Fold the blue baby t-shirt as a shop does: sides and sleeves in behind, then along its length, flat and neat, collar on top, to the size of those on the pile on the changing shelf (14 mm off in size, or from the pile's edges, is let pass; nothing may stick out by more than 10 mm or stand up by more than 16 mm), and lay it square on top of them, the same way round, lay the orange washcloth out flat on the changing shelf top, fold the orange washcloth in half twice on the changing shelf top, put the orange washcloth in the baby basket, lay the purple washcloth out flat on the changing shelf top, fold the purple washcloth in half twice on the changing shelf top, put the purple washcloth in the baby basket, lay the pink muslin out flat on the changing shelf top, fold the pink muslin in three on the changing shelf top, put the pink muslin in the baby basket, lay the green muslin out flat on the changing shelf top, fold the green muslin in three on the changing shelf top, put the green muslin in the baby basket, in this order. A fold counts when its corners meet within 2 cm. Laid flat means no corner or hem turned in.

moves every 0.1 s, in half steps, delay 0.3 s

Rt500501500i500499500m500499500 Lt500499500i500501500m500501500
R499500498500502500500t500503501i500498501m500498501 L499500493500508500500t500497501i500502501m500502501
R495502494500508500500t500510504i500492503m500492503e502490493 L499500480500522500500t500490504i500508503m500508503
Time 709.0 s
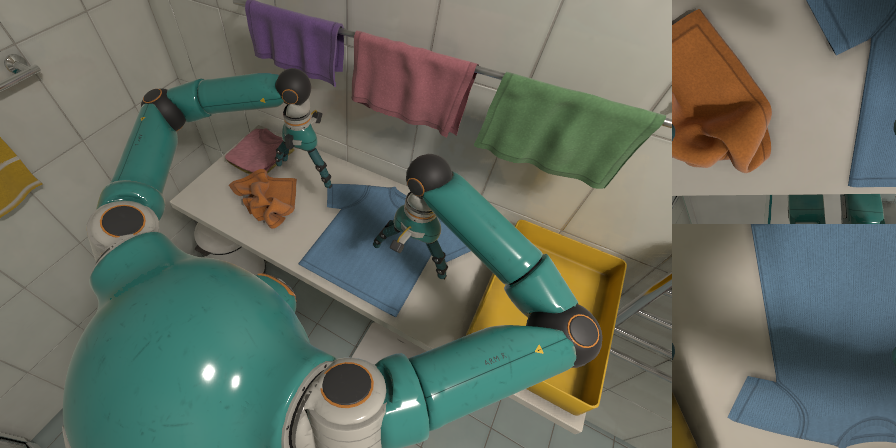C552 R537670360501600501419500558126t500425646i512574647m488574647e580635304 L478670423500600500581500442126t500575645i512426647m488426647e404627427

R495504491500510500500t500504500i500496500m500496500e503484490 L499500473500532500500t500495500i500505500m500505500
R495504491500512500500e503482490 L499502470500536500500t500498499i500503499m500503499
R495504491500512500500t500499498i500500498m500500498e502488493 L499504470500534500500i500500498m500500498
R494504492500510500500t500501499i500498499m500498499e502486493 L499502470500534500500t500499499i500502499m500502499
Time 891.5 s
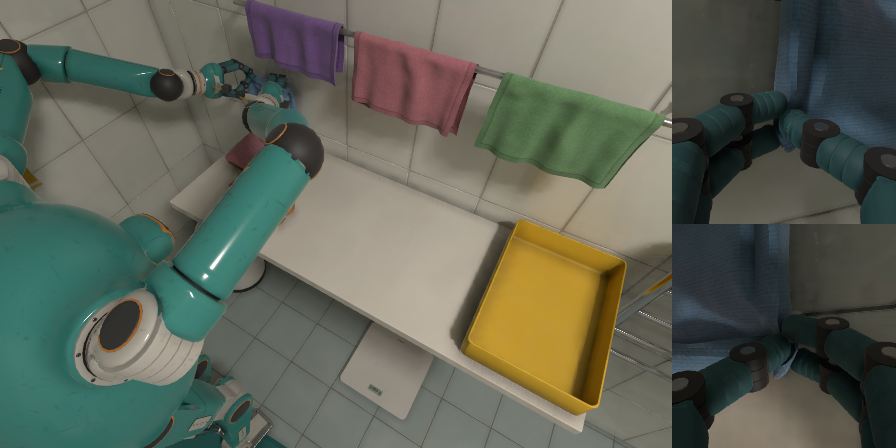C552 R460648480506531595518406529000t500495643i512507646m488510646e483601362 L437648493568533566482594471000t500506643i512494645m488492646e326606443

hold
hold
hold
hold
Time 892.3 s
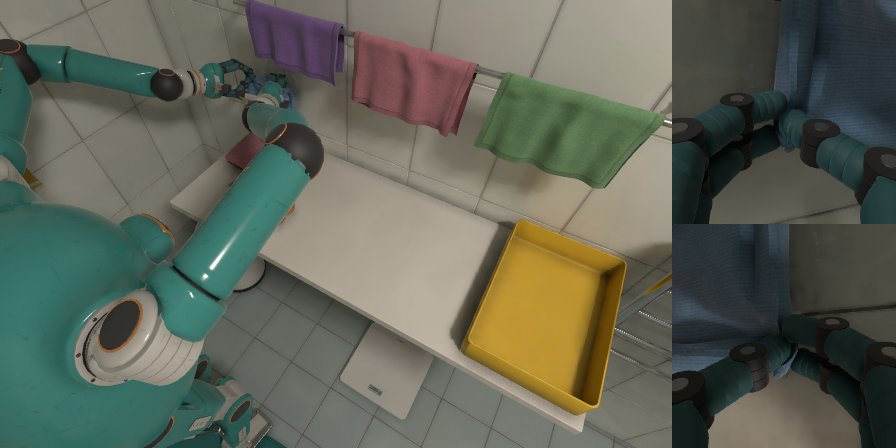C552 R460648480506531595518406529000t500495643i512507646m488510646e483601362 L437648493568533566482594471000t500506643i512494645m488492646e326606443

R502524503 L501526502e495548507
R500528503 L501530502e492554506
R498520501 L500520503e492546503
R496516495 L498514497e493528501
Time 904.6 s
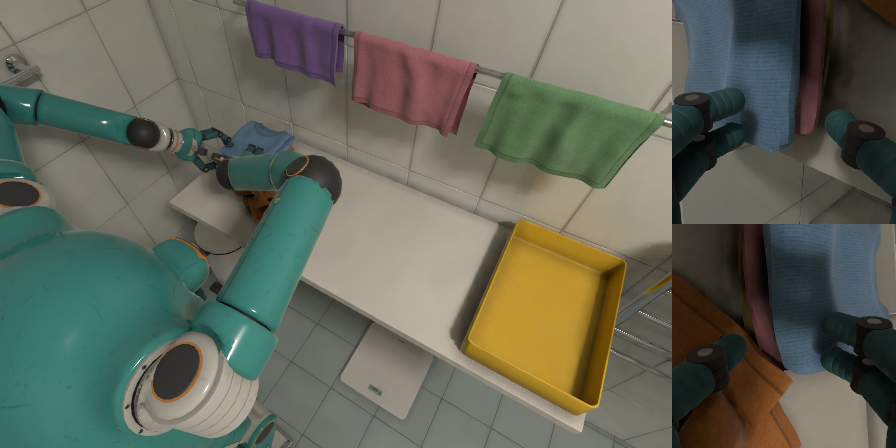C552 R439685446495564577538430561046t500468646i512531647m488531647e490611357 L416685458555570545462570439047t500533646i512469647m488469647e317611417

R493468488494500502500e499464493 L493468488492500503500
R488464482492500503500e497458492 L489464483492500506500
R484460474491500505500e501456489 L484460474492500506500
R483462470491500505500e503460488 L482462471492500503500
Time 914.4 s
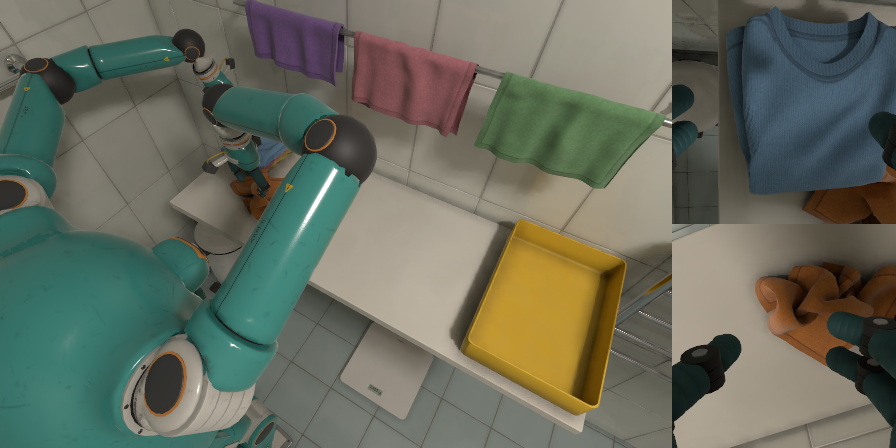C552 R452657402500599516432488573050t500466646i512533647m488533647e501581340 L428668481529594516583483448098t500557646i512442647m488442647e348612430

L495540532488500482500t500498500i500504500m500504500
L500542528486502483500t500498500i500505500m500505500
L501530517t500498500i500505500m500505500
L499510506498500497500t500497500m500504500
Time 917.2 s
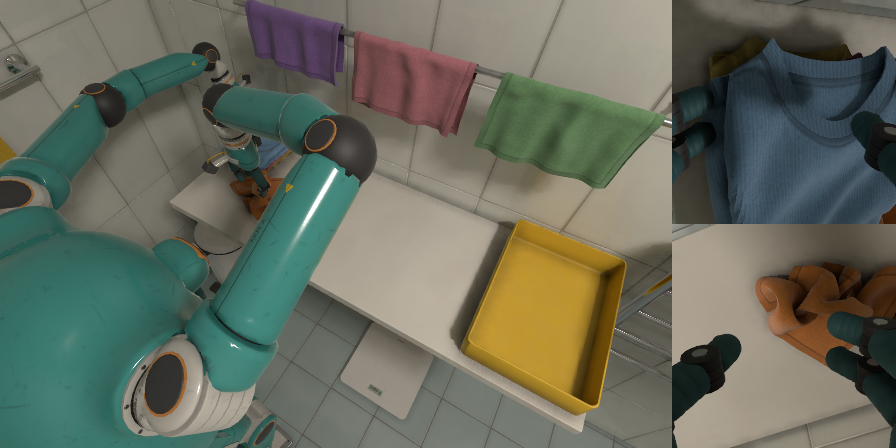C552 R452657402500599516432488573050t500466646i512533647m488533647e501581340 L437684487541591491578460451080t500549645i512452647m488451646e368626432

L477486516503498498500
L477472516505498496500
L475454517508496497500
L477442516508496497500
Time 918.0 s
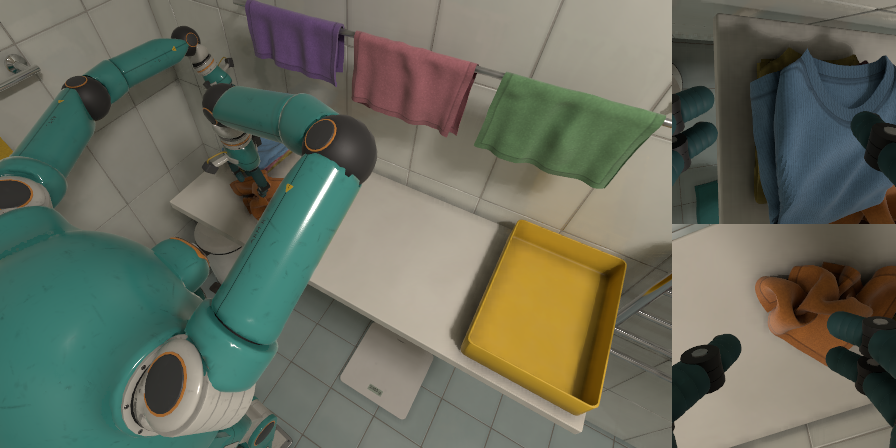C552 R452657402500599516432488573050t500466646i512533647m488533647e501581340 L427674494545589497578460452080t500549645i512452647m488452647e361622432

R510510528504496499500t500501500i500499500m500499500e493508511
R519520556506492498500t500505499i500497499m500497499e489522522
R523528571506492498500t500504500i500497500m500497500e488532527
R523526571508492497500t500504499i500497500m500497500 Le499492498
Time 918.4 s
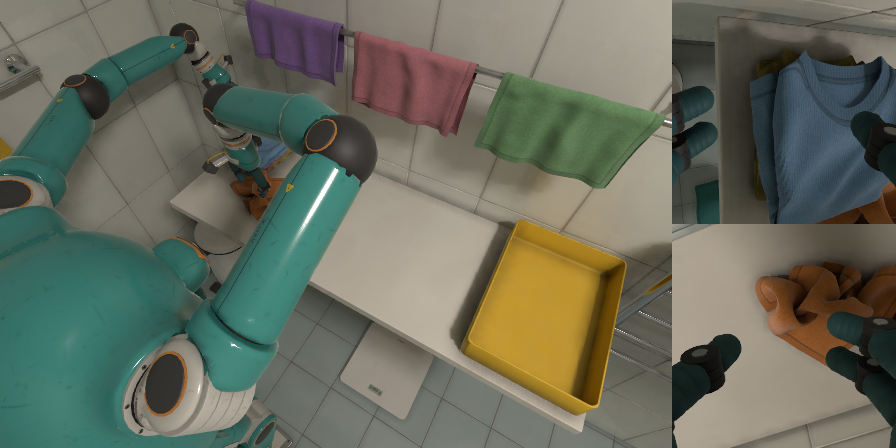C552 R452657403500599517432488572050t500466646i512533647m488533647e501581340 L427673494544590496578460452080t500549645i512452647m488452647e361621432

R524526568508492497500t500508498i500493499m500493499
R524524568508492497500t500504500i500495500m500495500
R521528568509492498500t500501500i500499500m500499500
R522526569509492498500t500505500i500496500m500496500
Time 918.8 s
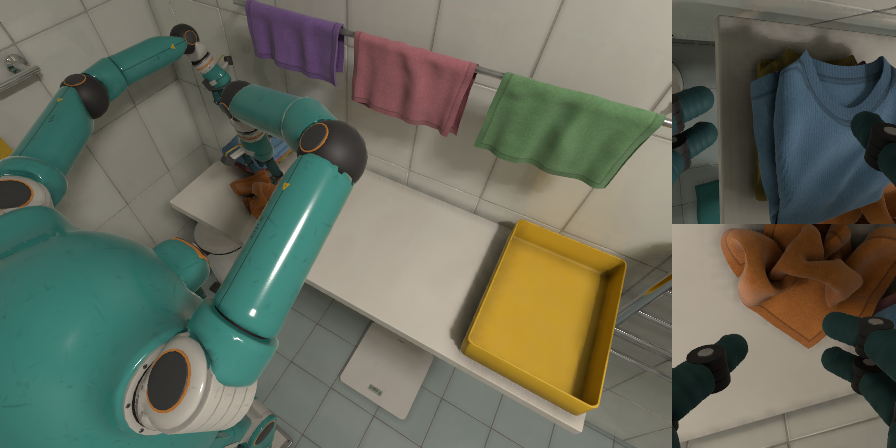C552 R457663417501598521428486568042t500471645i512530646m488530646e498587346 L427673494544590496578460452080t500549645i512452647m488452647e361621432

R522526569508492497500t500500501i500500501m500500501
R521524562508492497500t500505499i500495499m500495499
R513514538t500500501i500498500m500498500
R504504515t500505499i500496499m500496499
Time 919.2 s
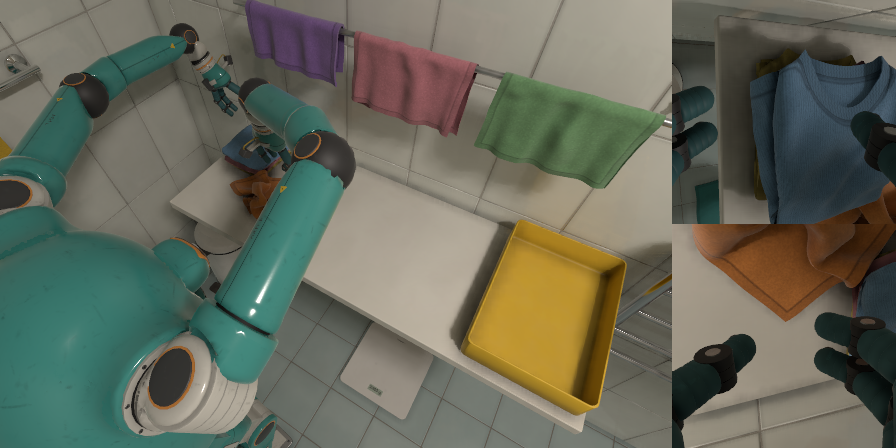C552 R463668432502597526423485562032t500476645i512525646m488525646e495596351 L427673494544590496578460452080t500549645i512452647m488452647e361620432

Rt500498501i500500501m500500501
hold
R500500500502500499500 L500498500
R500496500t500499500 L500496500502500499500
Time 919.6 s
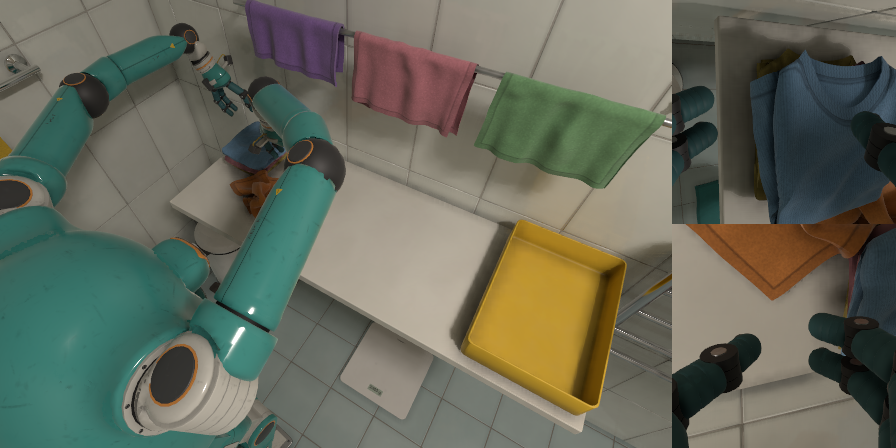C552 R465670439502596529421484560026t500479645i512522646m488522646e491602355 L427673494544590496578460452080t500549645i512452647m488452647e361620432

R500494500e507492502 L500494500e485502507
Re515498506 Le482508512
Re522508508 L500500500e480516516
R501490502e522506505 Le478514515
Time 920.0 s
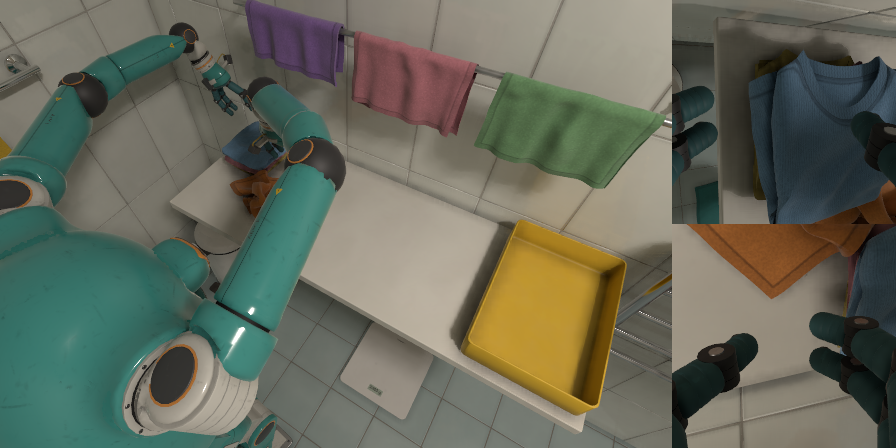C552 R465670440503595530421484559030t500476645i512523647m488523647e492601355 L427672494545589497577459451080t500549645i512452647m488452647e360620432

Re521512507 Le483520514
R500496500e518518506 L500496500e486524511
Re515520506 Le490524510
Re514520504 L500498500e492526509
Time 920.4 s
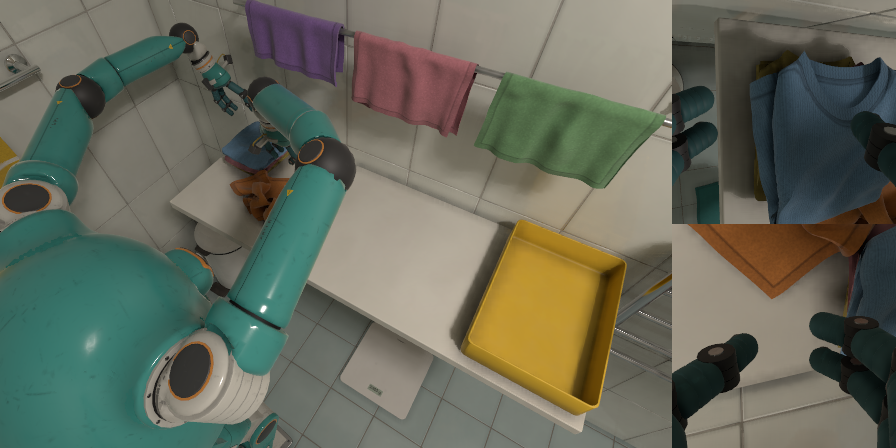C552 R465670439503596529421484560030t500476645i512523647m488523647e496604357 L427673494545589497578460451080t500549645i512452647m488452647e356624435

R500500500e511522504 Le495526509
R500500500e508522501 L500500500e499526508
Re505520503 Le501524507
R500500500e504516502 L500500500e501518504
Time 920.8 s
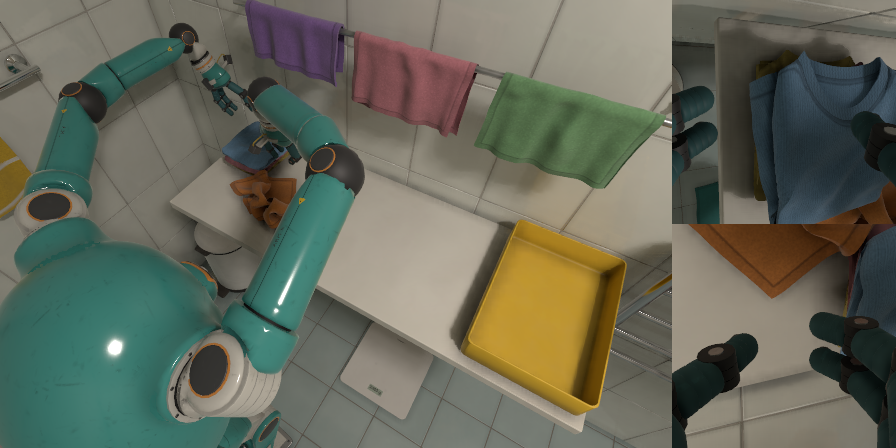C552 R465670439503596530421484560030t500476645i512523647m488523647e499609358 L427673494545589497577460451080t500549645i512452647m488452647e354630437

R501500502e501508502 L501500502e502510503
hold
hold
R500502500
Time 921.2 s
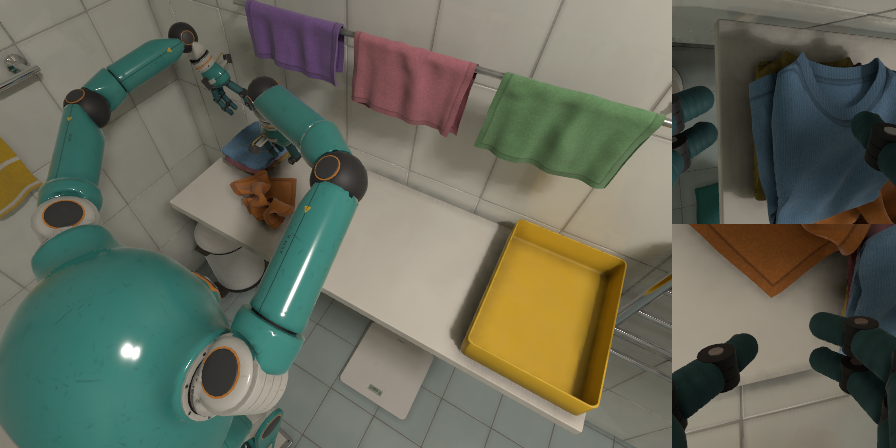C552 R465671439503596529421484560030t500476645i512523647m488523647e500612358 L427673494545589497577460451080t500549645i512452647m488452647e353634438

hold
hold
R511510537504498502500t500503500i500498500m500498500 L505502493497500500500t500504500i500497500m500497500
R520518573508496501500t500503499i500497499m500497499 L510502490494502499500t500505500i500496500m500496500
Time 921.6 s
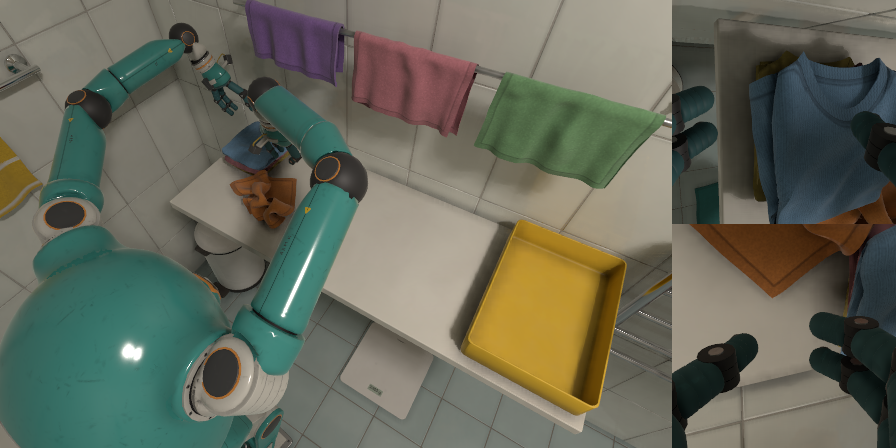C552 R465670439503596529421484560030t500476645i512523647m488523647e500612358 L427673494545589497577460451080t500549645i512452647m488452647e354634438

R522526582510496500500t500503500i500496500m500496500 L511504488492502499500t500507500i500493500m500493500
R521528575511496501500t500502499i500497499m500497499 L510504490493502498500t500503500i500497500m500497500
R517530563511496501500t500507498i500494498m500494498 L508506491493502498500t500507500i500493500m500493500
R513534551513496500500t500504500i500495500m500495500 L511506491493502498500t500502500i500498500m500498500
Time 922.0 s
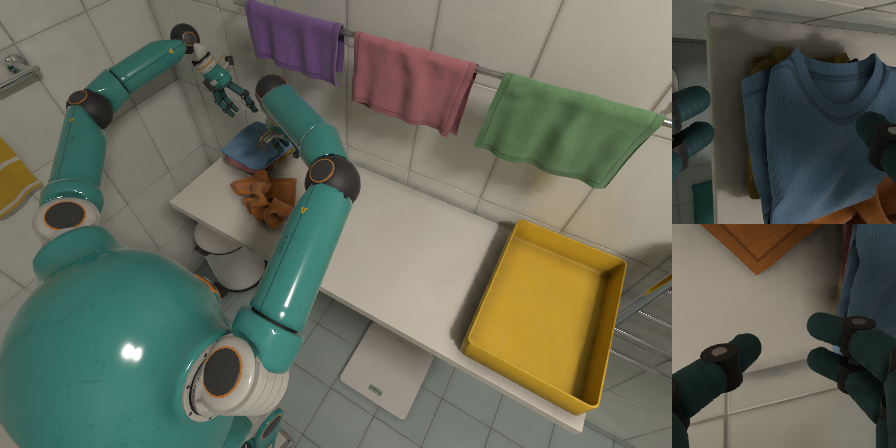C552 R468673451502594534420481557025t500479645i512520646m488520646e496619363 L429673492545589493577457452088t500553645i512448647m488448647e355634439

R507536538513496500500t500502501i500497501m500497501 L513508490493502498500t500508500i500491500m500491500
R504538525511496501500t500501501i500498501m500498501 L513510490494502499500t500502500i500498500m500498500
R498540514508498501500t500499500i500500501m500500501e505518503 L511520491t500508500i500492500m500492500
R496546508t500504499i500496499m500496499e501520504 L512534493t500502500i500498500m500498500
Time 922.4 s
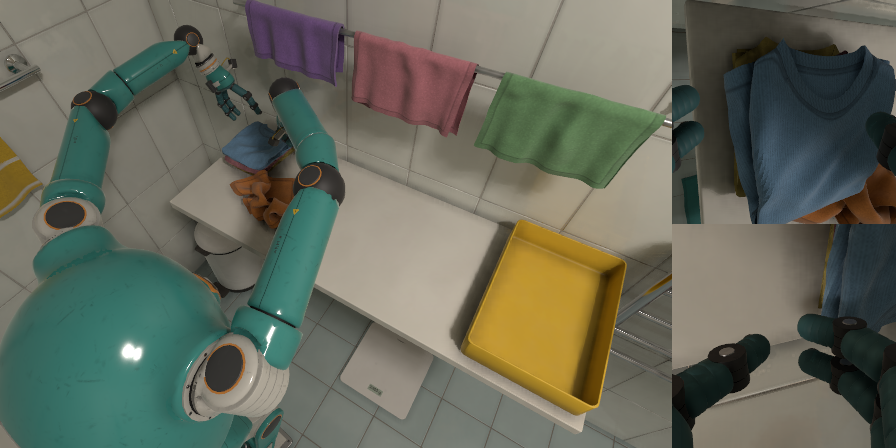C552 R471679462500592540419477553015t500483644i512516646m488516646e491626367 L430674490546588489575454453097t500558645i512444647m488444647e356635439

R495550504t500502501i500498500m500498500e498522507 L511550494t500507500i500493500m500493500
R496552501t500503500i500496499m500496499 L511556494
R497536500t500508497i500492497m500492497 L508540497
Rt500500501i500501500m500501500 L503516498
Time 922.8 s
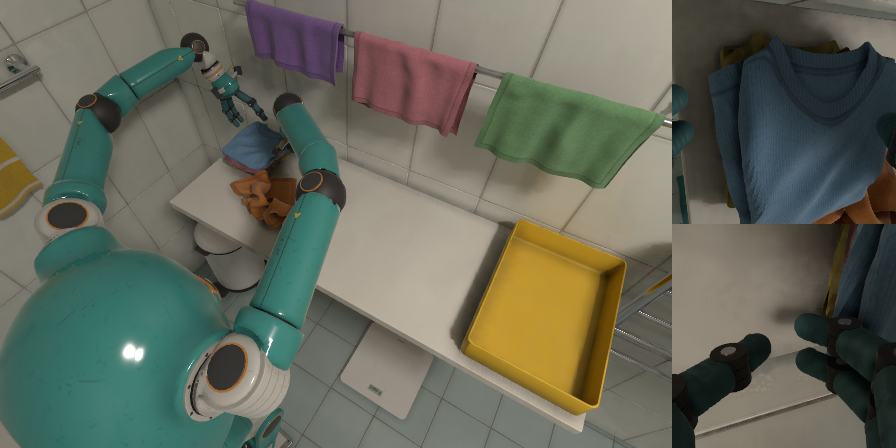C552 R471690465499590544418474551010t500485645i512513646m488513646e492632368 L433681488546588487575453453112t500565646i512436647m488436647e357638439

Rt500498501i500503501m500503501
hold
hold
hold
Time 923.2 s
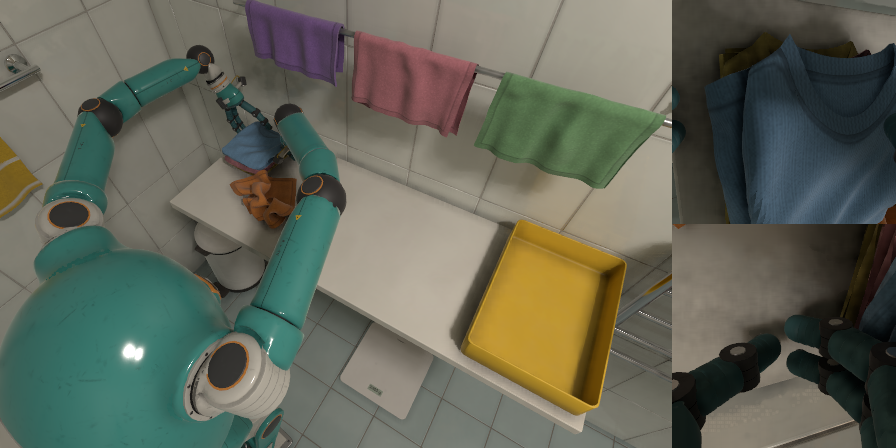C552 R471694465499590544418474551007t500487645i512511646m488511646e492634368 L434686487546588487575453453120t500569646i512432647m488432647e356640440

R500502503504500512500 L503500500
R500502503510498523500 L504500499
R502504503511498527500 L508500497
R499502506511498527500 L508500497
R497504505511498527500 L506502498
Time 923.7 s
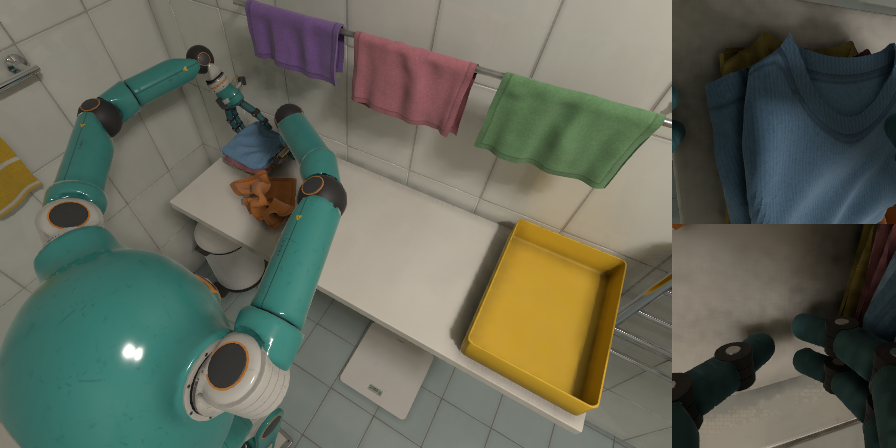C552 R470694465494588546420468550010t500486645i512513646m488513646e496636367 L434686487547588487575453453120t500569646i512432647m488432647e357641440

R498502504512498528500 L504502499
R500502503512498528500 L506500498
R501502504511498527500 L506500498
R497500505e511516494 L506498498
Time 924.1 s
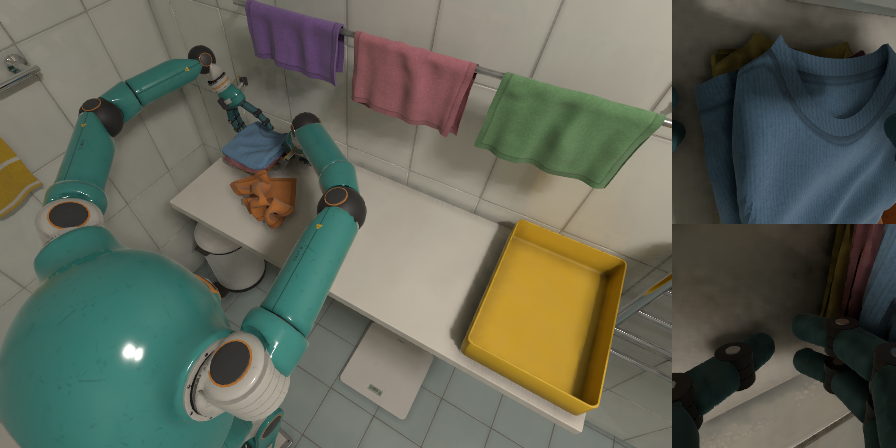C552 R470695466479582553426451546010t500486645i512513646m488513646e502640364 L436686487546588487575453453120t500569646i512432647m488432647e357641440

R494498505502500506500e498500501 L505496496
R491494505 L505494496
R494498502 L505494496
R495498504 L508496497
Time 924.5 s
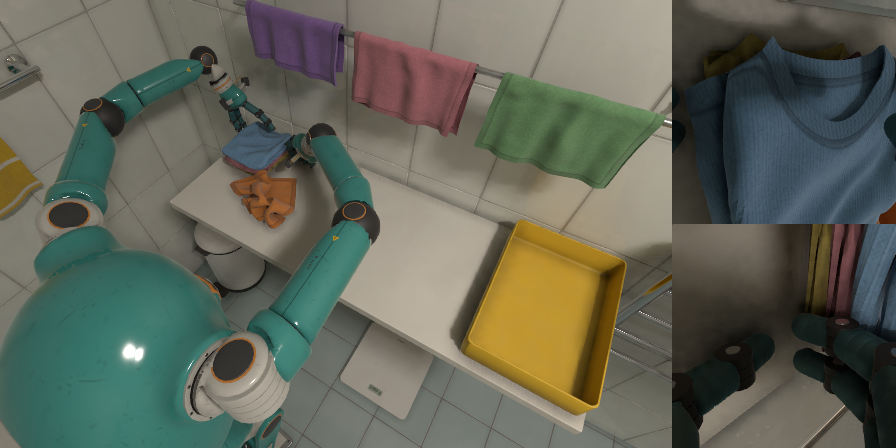C552 R469695467465574558435436541010t500486645i512513646m488513646e508646361 L437686486546588487575453453120t500569646i512432647m488432647e358641440

R495496504 L508494497
R492494503 L505494496
R494494505 L505492496
R494496505 L508492497
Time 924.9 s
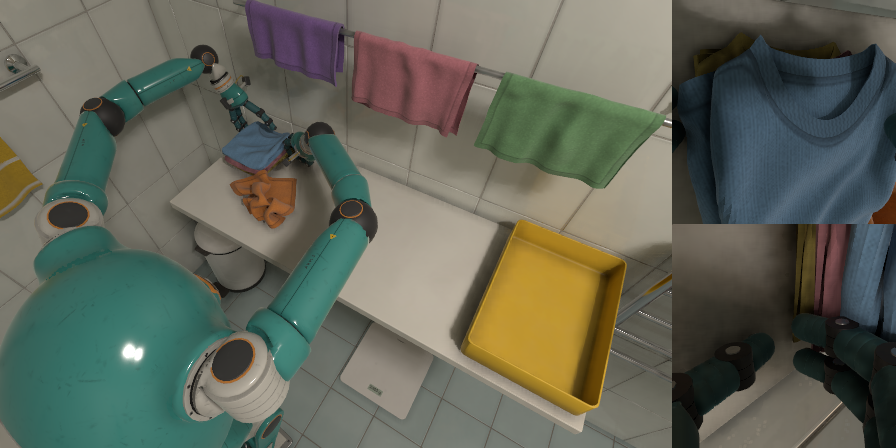C552 R468694468464573558435436541010t500486645i512513646m488513646e506645362 L438685486546588487575453453120t500569646i512432647m488432647e358640440

R492496503 L508494497
R492494503i500502501 L506494495
R491494505i500504502 L508494494i500501500
R491494505i500506502 L508494494m500504501
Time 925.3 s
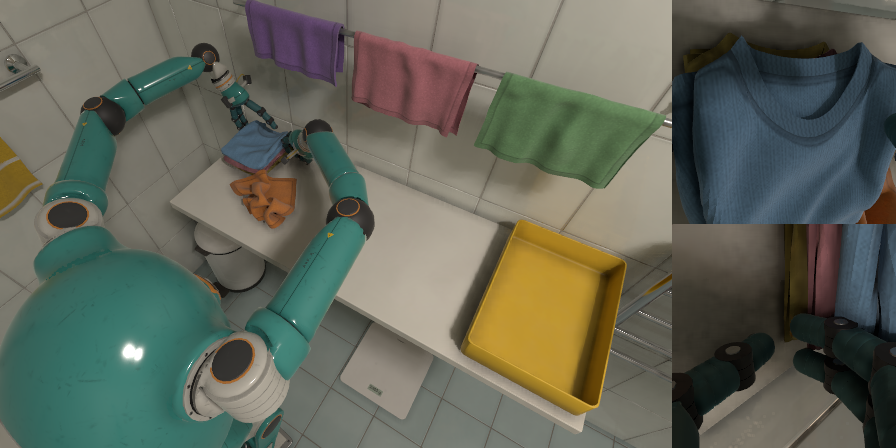C552 R467693469464573558435436541009t500486645i512511646m488513646e505645363 L439683485546588487575454453121t500569646i512432647m488430646e359639440

R491496505i500508503 L509494495m500506501
Ri500510504 Li500505501m500508502
Ri500512504 Lm500509503
Ri500514505 Li500507502m500510503
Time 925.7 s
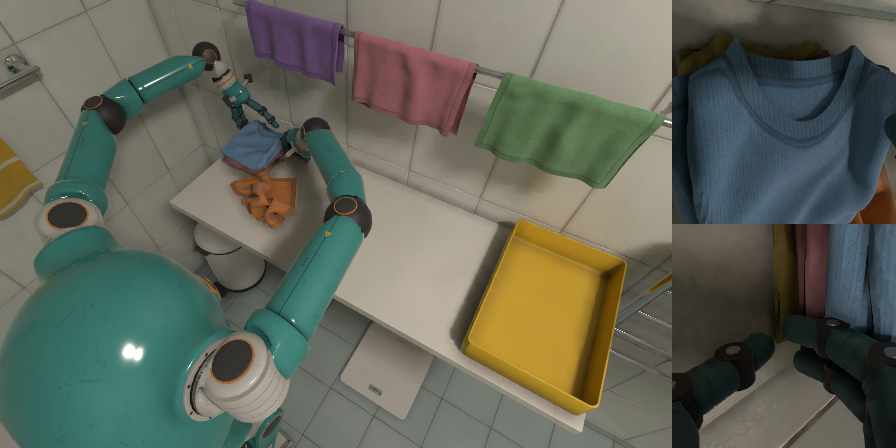C552 R466692470464573558435436541007t500486645i512507644m488513646e504645363 L440682484546588488575454453124t500569646i512429646m488427645e359639440

Ri500516505 Li500507502m500511503
Ri500517506 Li500508503m500512504
Ri500518506 Lm500513504
Ri500519506 L506500495i500509503m500514504
Ri500520506 Li500510503m500515504
Ri500521506 Lm500515504
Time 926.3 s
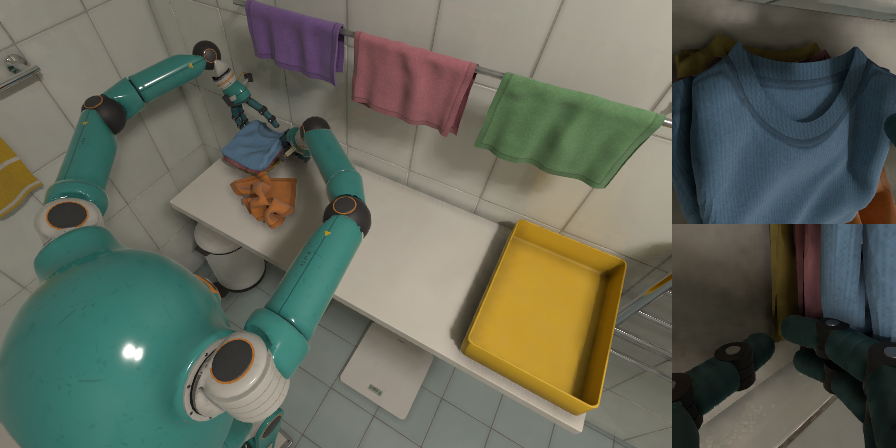C552 R466692470465573558435436541007t500486645i512507644m488513646e504645364 L440682484546588488576454453124t500569646i512429646m488427645e359639440

Ri500522506 Li500510503m500516504
Ri500523506 Li500511503m500517504
Ri500524506
Ri500525506 Lm500517504
Ri500525506 Li500511503m500518505
Ri500526506 Li500512503
R491498502i500526506 L506500495i500506502m500509503
R496498498i500527506 L500500497t500494502i500507502
R502498493 L494500502t500493502
R508500491i500523504 L488500507t500493502i500509503m500511503
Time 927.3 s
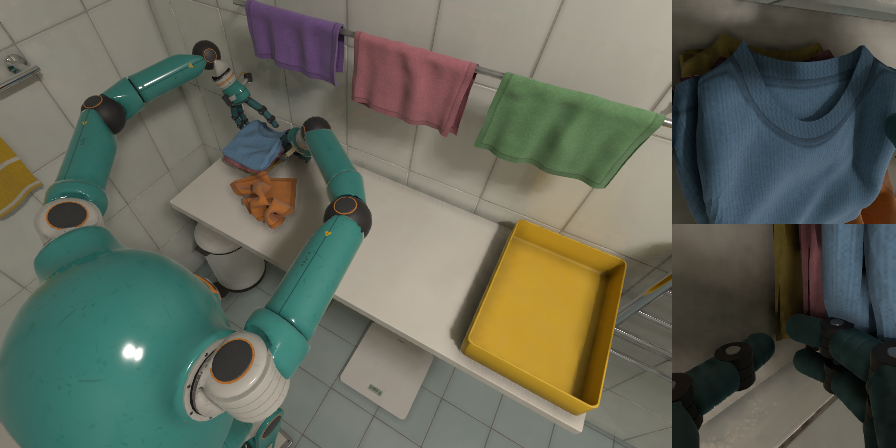C552 R466692470465573558435436541008t500486645i512510645m488513646e504645363 L440682485545589488576455453122t500569646i512431646m488429646e359639440

R513500490500500500500i500516502 L483500508t500495501m500511503
R517498486i500509501 L480502511t500502498i500504500m500499500
R518494483498500497500t500498500i500504500m500503500 L478500515t500498497i500507498m500497499
R518488478494500489500i500489498 L477494516503498500500t500502500i500499500m500501500
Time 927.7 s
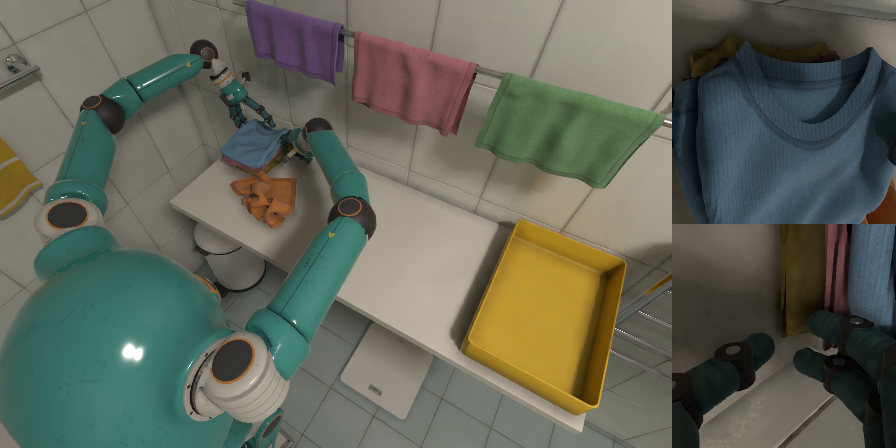C552 R467692468464573558435436541016t500486645i512525650m488513646e506644362 L438682486546588488576454453114t500563648i512432647m488431647e359639440

R515474470491500482500t500496500i500486496m500504500 L477486516507498502500t500503499i500499499m500500499
R510460458488500479500i500487496e508434488 L476478514508498501500t500495499i500503499m500508499
R504446451487500480500t500495500i500495498m500504500 L474472516507498502500t500490499i500510499m500510499
R504436443487500480500 L474466518508496504500t500490500i500511500m500511500
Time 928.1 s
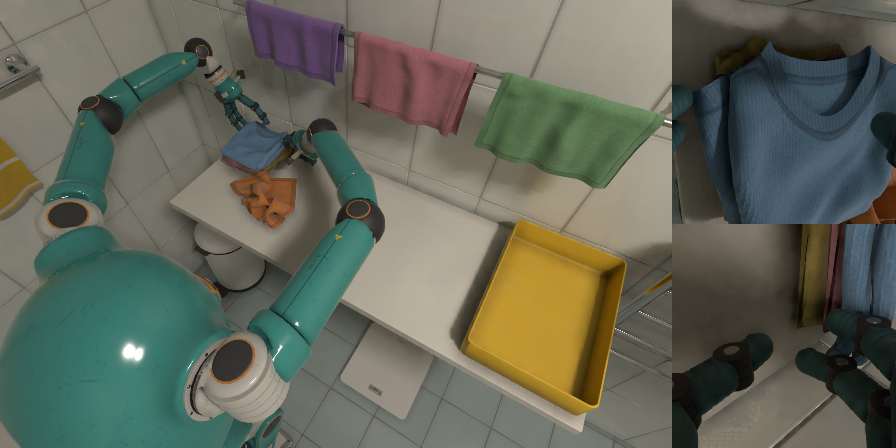C552 R471690464468576556432440542020t500484645i512528650m488515646e511639359 L433681489546588489576454453110t500562646i512438647m488434647e356638439

R503444449488500482500t500498500 L478470515507496502500t500493500i500505500m500512500
R502470470 L488482507i500505500m500506500
Rm500501500 Lt500497500i500504500m500505500
Lt500503500i500505500m500503500
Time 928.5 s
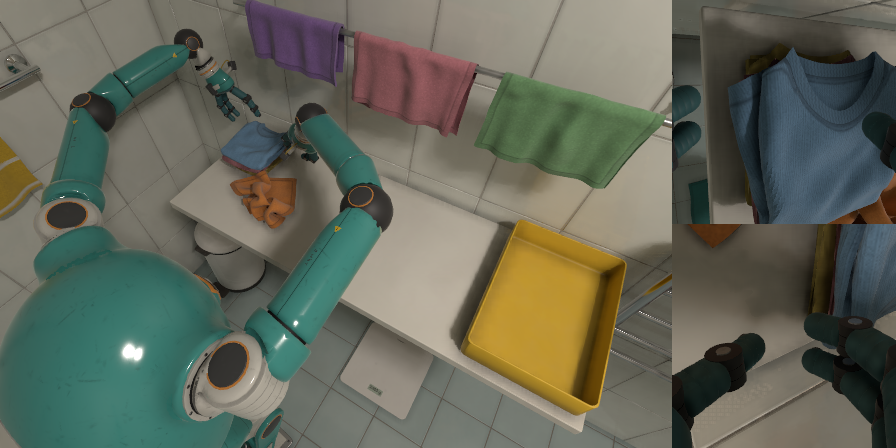C552 R473680454479584550425453547023t500479645i512520647m488519646e512627356 L428676492545589494577458452093t500554646i512446647m488443646e354636439

Lt500503500i500502500m500502500
R498498501t500501500i500499500m500499500 Lt500499500
R487496510500500497500t500502499i500497499 L500494500497498492500t500498500i500499500m500499500
R470496524503502495500t500501500i500499500 L497488500491496479500t500499500i500498500
